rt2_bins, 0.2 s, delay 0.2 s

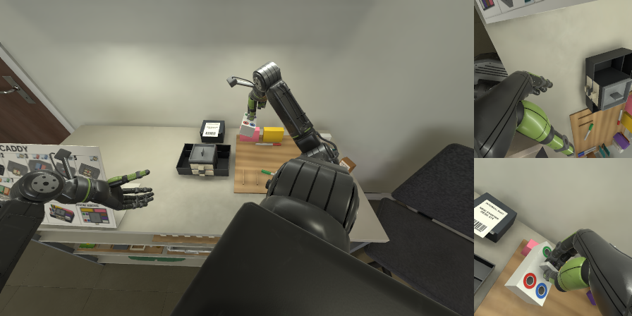R 334 -616 223, 4 7 -100, 51 -86 -3, 2, tips 16 38 124, 22 56 125, 4 53 125, -10 43 56, -22 42 51. L 464 -177 178, -46 -85 -24, -28 -12 95, 96, tips 15 12 123, 21 -106 124, 4 -106 125, -13 -107 122, -28 -104 102. Base. Head -58 47. Camera 64 -71 621, 36 -58 -73, -85 -53 0

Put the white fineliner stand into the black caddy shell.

0 154 159 128 128 134 129 255 128 128 128 128 128 128 128 127 127 128 128 128 128 128 128 128 128 128 128 128 128 0 128 128 128 128 128 128 128 128 128 128 128 128 128 128 128 128 128 128 128 128
